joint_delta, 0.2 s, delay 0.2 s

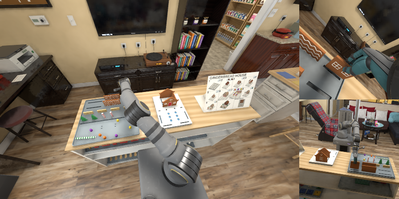R joints -44 64 -42 58 30 32 14, 662 231 943, 5 0 -100, 100 0 5, 2, tips 13 31 105, 20 45 106, 5 46 105. Torso joints 586. Base. Camera 16 146 1555, 64 -11 -76, -17 -98 0

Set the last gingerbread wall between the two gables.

R507499494491498512506498t502516494i498493497m499494497
